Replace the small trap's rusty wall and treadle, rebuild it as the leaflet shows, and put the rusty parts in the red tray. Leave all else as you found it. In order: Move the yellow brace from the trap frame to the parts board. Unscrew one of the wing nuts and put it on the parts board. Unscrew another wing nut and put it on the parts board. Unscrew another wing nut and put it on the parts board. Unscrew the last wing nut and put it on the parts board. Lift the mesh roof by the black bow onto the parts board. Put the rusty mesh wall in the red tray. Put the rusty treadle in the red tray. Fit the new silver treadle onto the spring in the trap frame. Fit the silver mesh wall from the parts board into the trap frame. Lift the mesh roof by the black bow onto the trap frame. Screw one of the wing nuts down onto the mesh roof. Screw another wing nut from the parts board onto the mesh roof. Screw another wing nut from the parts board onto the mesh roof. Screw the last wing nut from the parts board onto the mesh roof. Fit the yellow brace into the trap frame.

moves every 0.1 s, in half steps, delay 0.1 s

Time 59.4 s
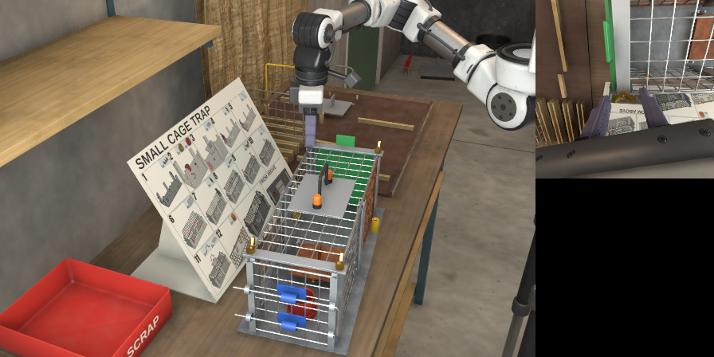C531 R520645527500600500483500402043e577593596

hold
hold
hold
R500500500500500500460
R500500500500500500460
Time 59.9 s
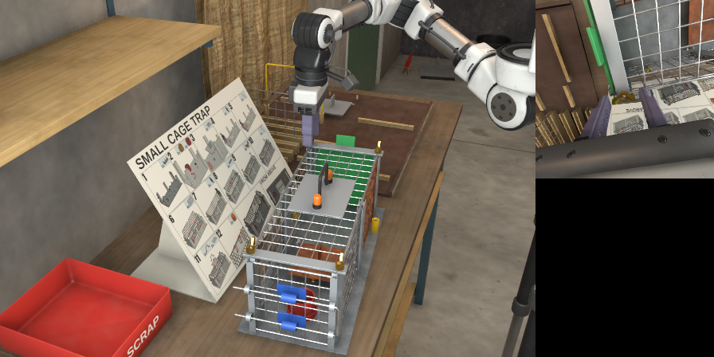C531 R520645527500600500470500405043e578592596

R500500500500500500460
R500500500500500500461
hold
hold
R500500498500492500500
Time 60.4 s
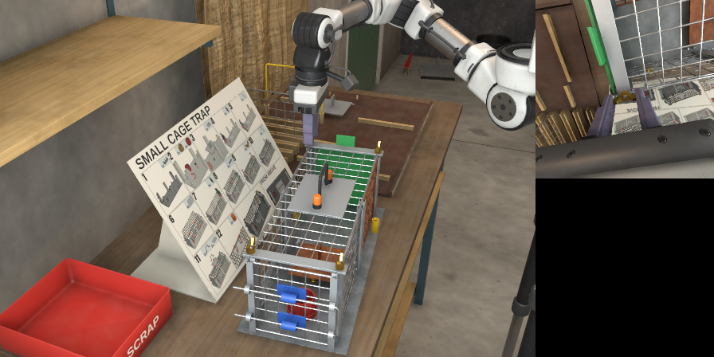C531 R520645527500600500469500405031e578592596

R500500498500470500500
R500500498500442500500
R500498498500414500500
R500498498500398500500
